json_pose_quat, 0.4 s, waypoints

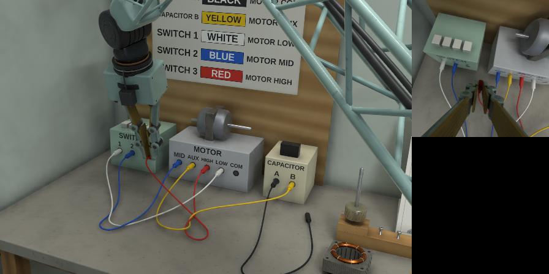R 800 -672 100, 1 -31 -95, -100 -6 1, 11. Camera 235 325 545, 36 -87 -34, -92 -39 3
{"arm": {"position": [0.800, -0.672, 0.100], "rotation": [0.112, 0.721, -0.675, 0.109], "gripper": 0.011}}

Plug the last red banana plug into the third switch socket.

{"arm": {"position": [0.850, -0.685, 0.080], "rotation": [0.117, 0.697, -0.698, 0.115], "gripper": 0.000}}
